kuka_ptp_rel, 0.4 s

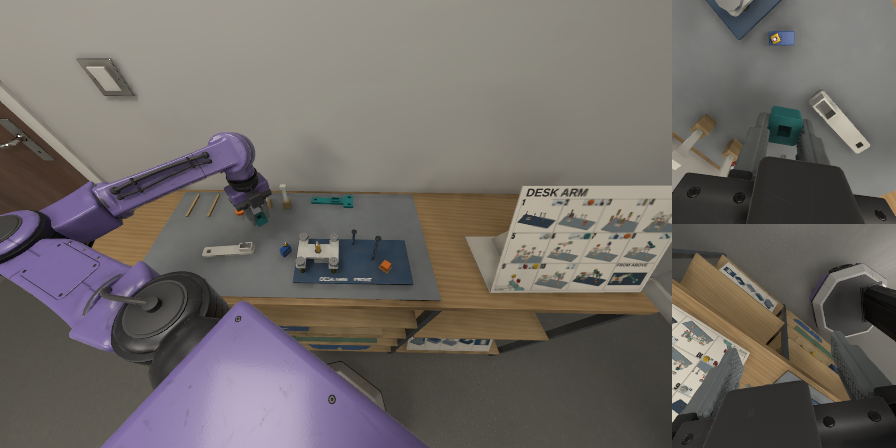R joints 160 73 46 116 68 132 -93, 391 -335 301, 0 0 -100, -99 10 0, 94. L joints 88 108 95 127 -51 -113 -50, 333 453 129, 0 1 -100, -96 27 0, 31. Torso joints 705. Base. Head 34 52. Camera 113 42 614, 52 34 -78, 56 -83 0

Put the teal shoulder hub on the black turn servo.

L: PTP_REL {A1 0.80, A2 -13.20, A3 2.65, A4 5.39, A5 4.12, A6 -3.82, A7 13.95}
L: GRIP(1.3)
